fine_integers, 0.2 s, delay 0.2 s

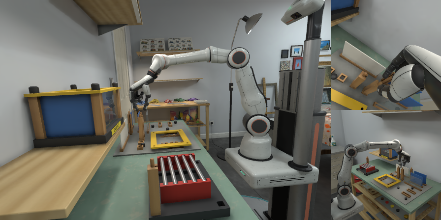R 678 -150 190, 0 0 -100, 100 -1 0, 11, tips 22 43 177, 22 89 178, 9 62 106, -14 57 94, -30 55 85. Base. Camera 599 813 342, -7 -98 -18, -100 8 -5
67835,-15014,19036,-22264,-22120,1,1074,2174,4345,17686,2212,8921,17845,919,6177,10588,-1427,5720,9361,-3034,5538,8509,0,0,0

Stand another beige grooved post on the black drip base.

67923,-15184,18423,-22265,-22117,-1,1082,2164,4365,17683,2198,8941,17848,914,6179,10601,-1428,5722,9339,-3003,5499,8488,-9,2,1
